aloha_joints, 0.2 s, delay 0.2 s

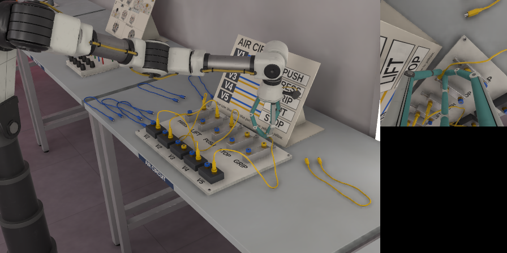R joints 59 19 84 60 129 94 -54, 513 -652 47, 6 12 -99, -92 39 -1, 5, tips 0 -11 198, 5 6 197, -3 7 197. Torso joints 520. Base. Camera -910 -1111 902, 78 40 -48, 43 -90 -7
[1.023, 0.328, 1.464, 1.042, 2.249, 1.645, -0.944, 0.03, 0.000, -0.011, 0.198, 0.005, 0.006, 0.197, -0.003, 0.007, 0.197, 0.520, 0.000, 0.000, 0.000]

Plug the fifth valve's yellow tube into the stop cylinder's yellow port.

[1.043, 0.321, 1.445, 1.077, 2.234, 1.683, -0.956, 0.07, 0.000, 0.008, 0.191, -0.013, -0.007, 0.188, 0.013, -0.007, 0.188, 0.520, 0.000, 0.000, 0.000]
